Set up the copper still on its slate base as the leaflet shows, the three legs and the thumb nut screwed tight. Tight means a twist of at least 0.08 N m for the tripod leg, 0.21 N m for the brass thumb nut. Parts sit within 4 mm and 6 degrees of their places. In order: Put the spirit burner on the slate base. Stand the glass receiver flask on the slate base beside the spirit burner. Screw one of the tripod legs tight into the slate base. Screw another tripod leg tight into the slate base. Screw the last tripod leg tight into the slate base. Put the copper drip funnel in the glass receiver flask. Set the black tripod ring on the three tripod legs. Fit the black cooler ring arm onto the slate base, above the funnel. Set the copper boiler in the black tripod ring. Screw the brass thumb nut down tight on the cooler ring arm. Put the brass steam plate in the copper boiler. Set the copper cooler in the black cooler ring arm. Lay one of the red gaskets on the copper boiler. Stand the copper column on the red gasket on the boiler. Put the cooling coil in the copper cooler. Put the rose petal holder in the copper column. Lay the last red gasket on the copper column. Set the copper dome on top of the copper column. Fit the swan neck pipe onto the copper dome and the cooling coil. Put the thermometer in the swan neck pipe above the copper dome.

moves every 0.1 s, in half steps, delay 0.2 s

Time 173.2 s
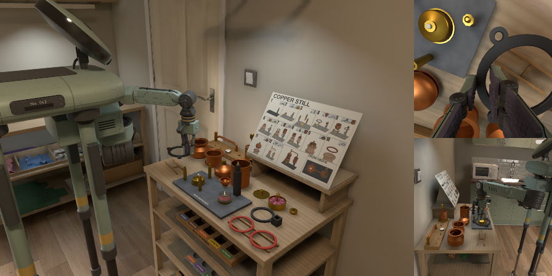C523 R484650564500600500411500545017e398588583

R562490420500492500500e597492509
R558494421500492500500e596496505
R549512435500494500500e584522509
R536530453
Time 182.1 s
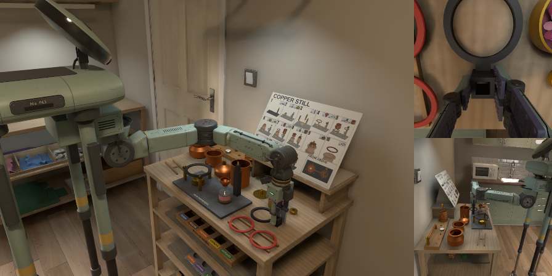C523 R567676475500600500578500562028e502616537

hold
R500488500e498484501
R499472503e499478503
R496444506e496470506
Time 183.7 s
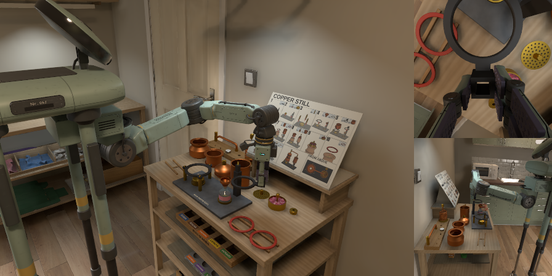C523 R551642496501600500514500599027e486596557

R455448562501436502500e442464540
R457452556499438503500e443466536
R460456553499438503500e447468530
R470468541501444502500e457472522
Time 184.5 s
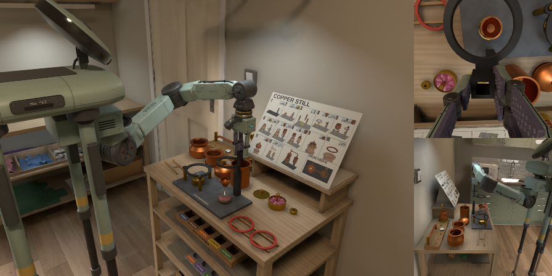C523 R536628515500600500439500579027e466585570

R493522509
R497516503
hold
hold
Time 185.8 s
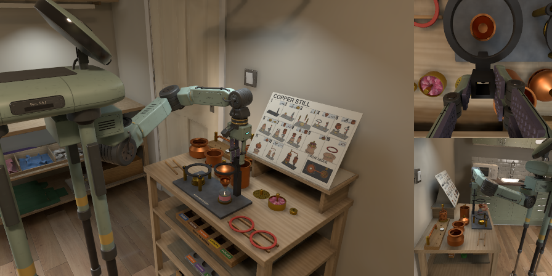C523 R534639518500600500438500579027e464591574

R500514500
hold
hold
hold
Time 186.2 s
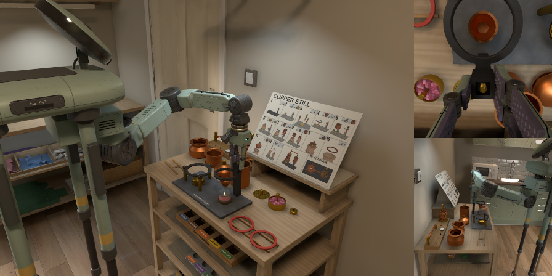C523 R534642518500600500438500578027e464592574

R500500500
R500502500
R500506500
R500508500
R500506500
R500504500
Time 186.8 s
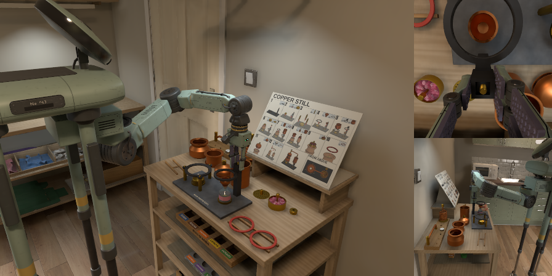C523 R534644518500600500438500579027e464592574

R500504500
R500498500
R500496500
hold
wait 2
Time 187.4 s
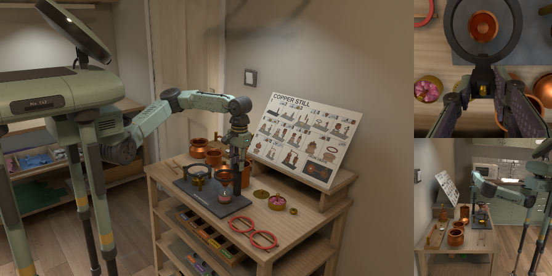C523 R534644518500600500438500578027e464592574

hold
R500498500500500500514
R500498500500500500512
hold
hold
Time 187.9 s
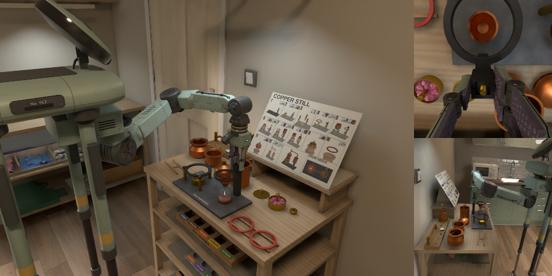C523 R534644518500600500438500579030e464592574

hold
hold
R498486501
R499470503
R495446510
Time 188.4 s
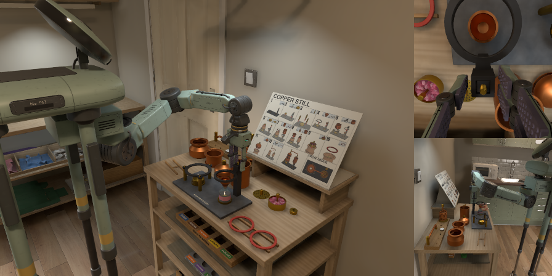C523 R534643518500600500438500579040e464592574

R491428522500500500540
R479428548500502500540e463472509
R471444571500504500540e446482520
R464472592500506500540e433500531
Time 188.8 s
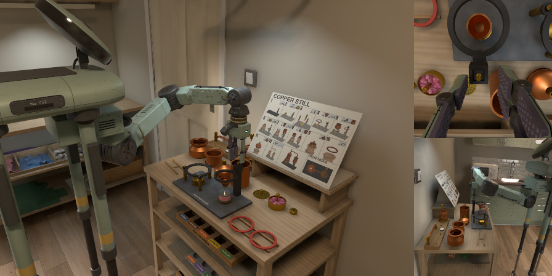C523 R532631521501600500438500579040e460587575

R460498598501510502540e432518536
R459516603501510502540e430528536
R458524601500508500540e428526531
R459528603500506500540e420504521
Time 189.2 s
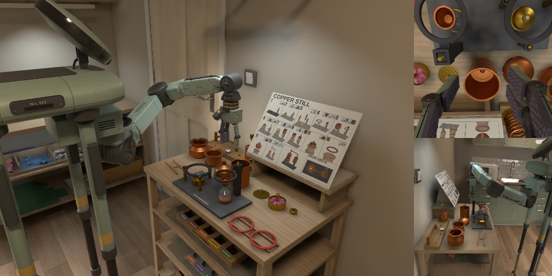C523 R524626540500600500443500582071e445590582

R458528601501508502536e425500515
R458526601501508502500e433512514
R458526601500506500500e439526514
R461526602502506499500e445528512
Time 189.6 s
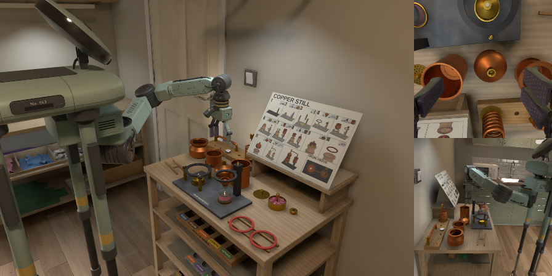C523 R515633564500600499448501585111e429592586

R460526598503508501500e446508505
R460526598501508502500e448492498
R458526601500506500500e452500498
R459526603502506499500e460514502
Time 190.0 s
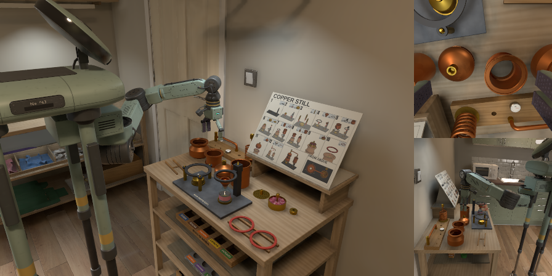C523 R506638586500600499453500588120e417595587

R458528601502508499500e472522504
R461530597502508499500e476522505
R461536596501508502500e484524504
R467544583503506501500e487526505
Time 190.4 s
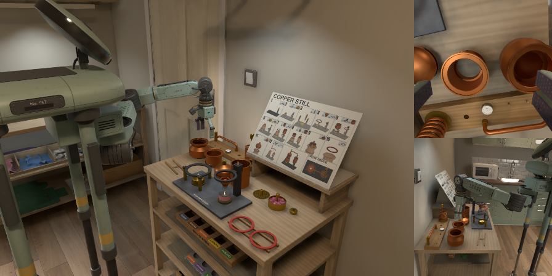C523 R497644607500600499458501591120e410599588

R474554563e489530504
R486548537e493524505
R494536517
R499516503
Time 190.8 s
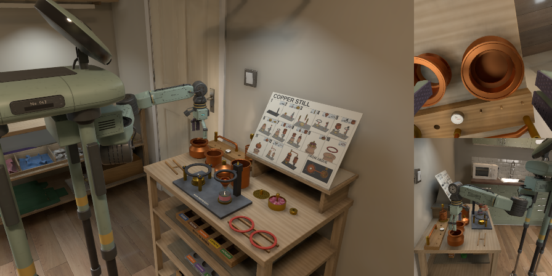C523 R492653621500600500460500592120e408605589

R500504500500500500500
R502500499
hold
hold
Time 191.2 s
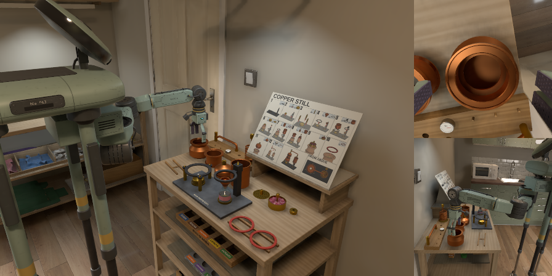C523 R491656622500600500460500592120e408606589

hold
R502510499
R502522499
R500532500
R500532500
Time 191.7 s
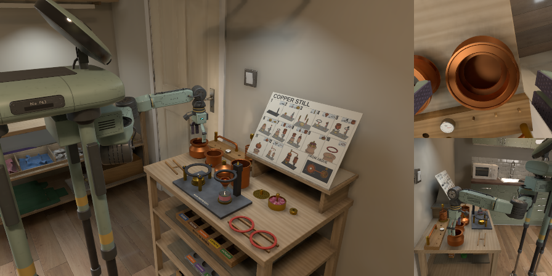C523 R492658622500600500460500592120e408607589

R500522500
R500510500
R500504500
hold
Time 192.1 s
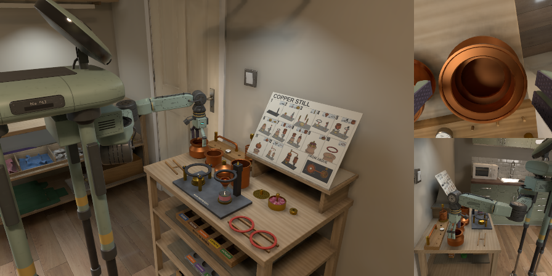C523 R492663622500600500460500592120e408610589

hold
R500500500500500500470
hold
hold
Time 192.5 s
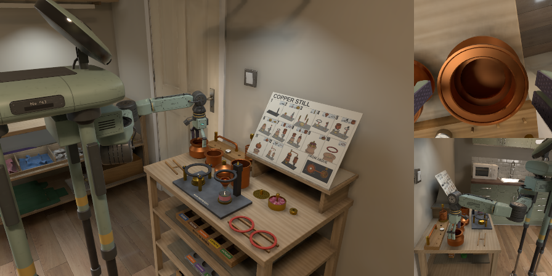C523 R492664622500600500460500592120e408610589

hold
hold
hold
hold
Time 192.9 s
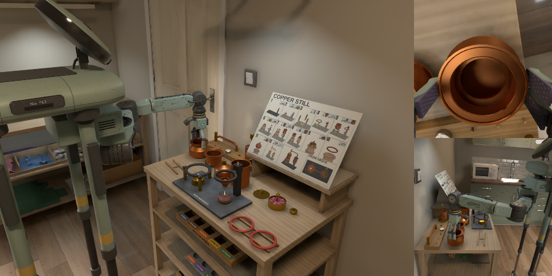C523 R492664622500600500460500592097e408610589

hold
R500500500500500500492
hold
hold
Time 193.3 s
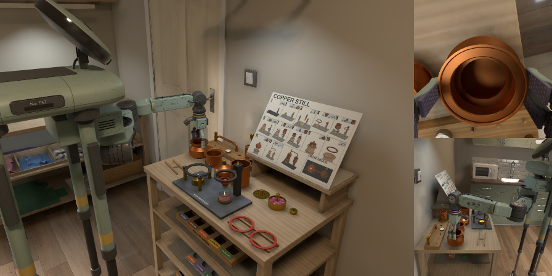C523 R492664622500600500460500592097e408610589

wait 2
R499486498
R499468498e499478498
R500438494e500462496
R500416483e500456494
R503408461e497454492
R501412438e492454490
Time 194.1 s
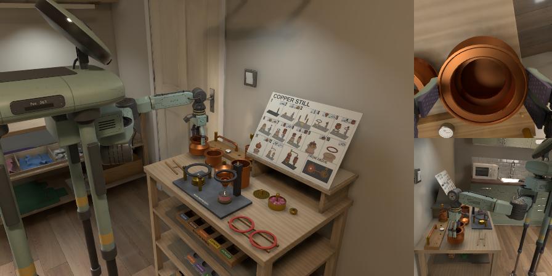C523 R492653620500600500460500592097e408604589

R500434415e484464491
R500458397e482474492
R501476389e485482493
R503484386e490486495
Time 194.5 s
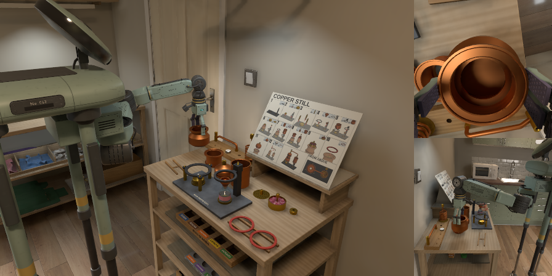C523 R492640606500600501460500592097e405596587

R502488384e496484495
R501488387e502482495
R501488387e508482497
R502488384e516480496
